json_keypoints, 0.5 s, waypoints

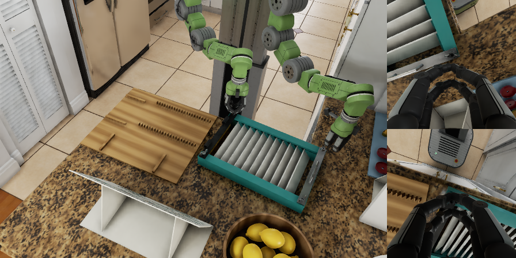R 314 118 91, -1 0 -100, -34 94 1, 0, tips 18 -4 145, 18 5 146, -18 5 146, -18 -4 146. L 366 546 117, 0 0 -100, -89 45 0, 0, tips 19 3 146, 18 -6 146, -18 -4 146, -18 5 146. Base. Camera 1360 385 1053, -64 -28 -72, -43 90 3
{"right": {"points": [315.1, 117.8, 211.3, 317.9, 108.9, 91.2, 311.0, 127.7, 91.4], "thumb": [18.5, -4.3, 145.2], "index": [18.4, 4.5, 146.0], "middle": [-18.4, 4.7, 146.2], "ring": [-18.4, -4.1, 145.7]}, "left": {"points": [366.3, 545.9, 236.9, 356.9, 550.3, 116.9, 374.8, 541.4, 116.9], "thumb": [18.8, 3.0, 145.9], "index": [18.4, -5.8, 145.6], "middle": [-18.4, -4.3, 145.7], "ring": [-18.4, 4.6, 146.3]}, "base": [0.0, 0.0, 0.000]}

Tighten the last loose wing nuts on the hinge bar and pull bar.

{"right": {"points": [315.2, 118.2, 218.2, 324.7, 118.4, 98.2, 304.7, 118.9, 98.2], "thumb": [18.5, 26.5, 122.9], "index": [18.4, -39.2, 109.3], "middle": [-18.4, -38.8, 108.5], "ring": [-18.4, 38.9, 109.1]}, "left": {"points": [366.5, 546.0, 237.6, 357.2, 550.6, 117.7, 375.2, 541.6, 117.6], "thumb": [18.7, -28.2, 122.5], "index": [18.4, 37.2, 109.7], "middle": [-18.4, 38.5, 108.9], "ring": [-18.4, -39.4, 108.4]}, "base": [0.0, 0.1, 0.000]}
